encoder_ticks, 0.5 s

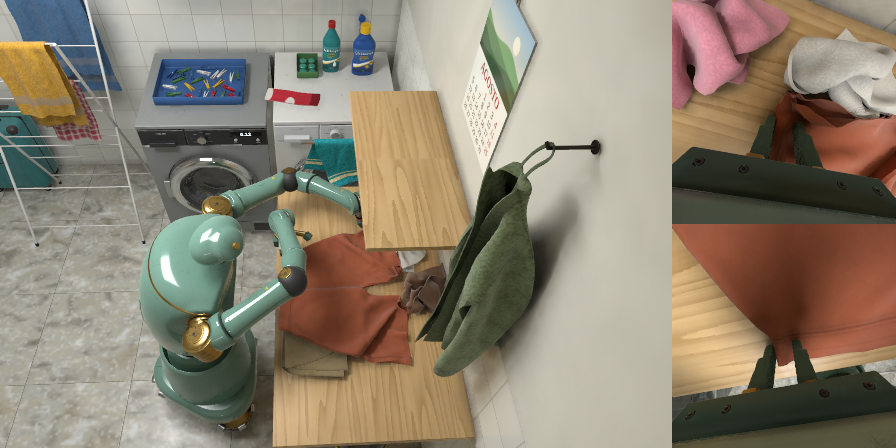R joints 131 -19 -99 88 135 -91 131, 379 166 866, 9 0 -100, 0 -100 0, 24. L joints 100 40 -74 81 89 -93 73, 729 265 867, 50 4 -87, 8 -100 1, 26. Torso joints 156. Base. Camera 436 -893 2450, 6 60 -80, 100 -6 3
3536,1831,919,3053,3581,1014,3533,24,3187,2499,1203,2971,3061,991,2880,26,156,0,0,2048

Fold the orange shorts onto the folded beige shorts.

3534,1833,918,3058,3572,1021,3535,17,3188,2495,1201,2967,3060,987,2880,16,156,0,0,2048
